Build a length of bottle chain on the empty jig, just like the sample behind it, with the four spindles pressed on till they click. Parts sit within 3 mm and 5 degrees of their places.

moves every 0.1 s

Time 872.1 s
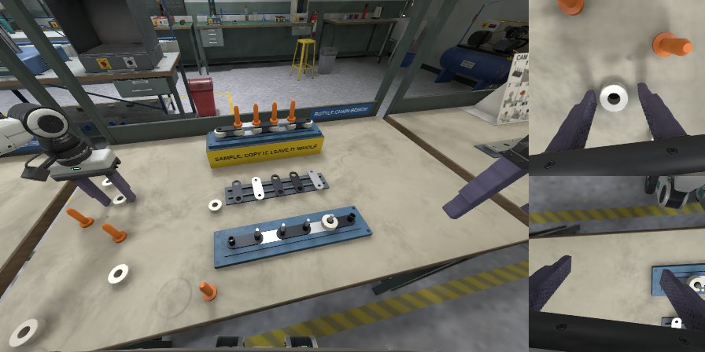C547 R603569288498600499400498497128e636535232 L389613323503600501401503485060e368541254

L500500500
hold
L500500500500500500468
hold
hold
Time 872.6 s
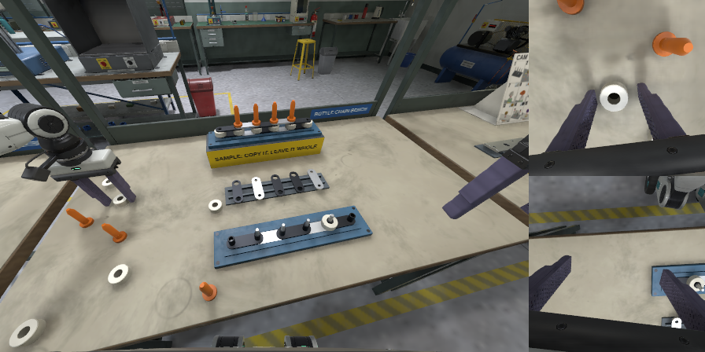C547 R604569288498600499400498497128e636535232 L389613323503600501401503485048e368541254

hold
hold
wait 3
L500496500
L500490500
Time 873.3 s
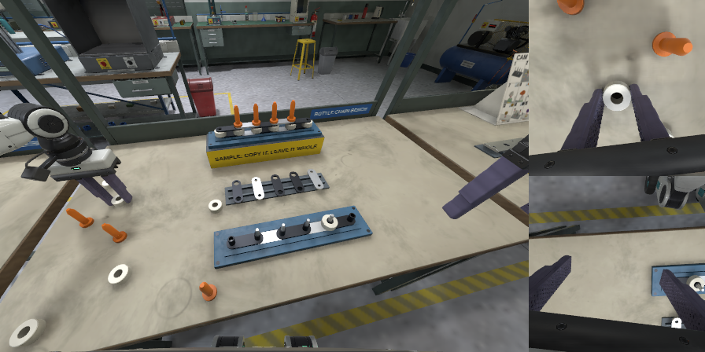C547 R604569288498600499400498497128e636535232 L389612323503600501401503485038e368541254

L500482500
L501475500
L503469500
L505465499
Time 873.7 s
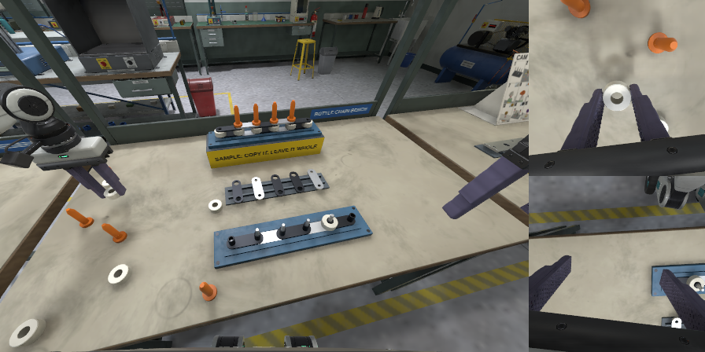C547 R604569288498600499400498497128e636535232 L389602324503600501401503485038e368539253

L510469497
L517475496
L528484496
L539492494e505494509
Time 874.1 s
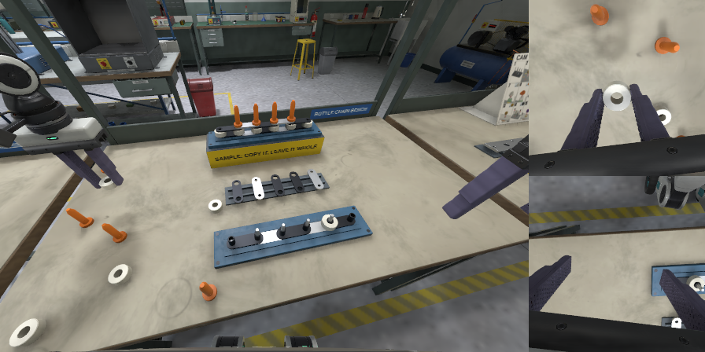C547 R604569288498600499400498497128e636535232 L397590322503600501401503485038e369536255

L545497493
L549499493
L550501491
L549501490
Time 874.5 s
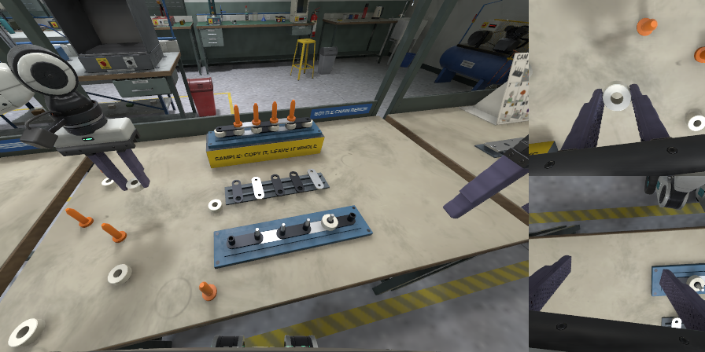C547 R603569288498600499400498497128e636535232 L418589319502600501401502485038e372535262

L549500490e514495520
L549499491
L550498492
L552499492
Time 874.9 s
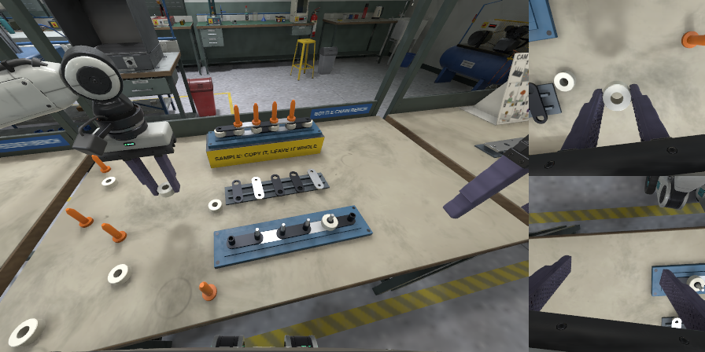C547 R603569288498600499400498497128e636535232 L440589315502600501401503485038e380533272

L552499491
L551499490e530493526
L550499490e532492524
L549498491
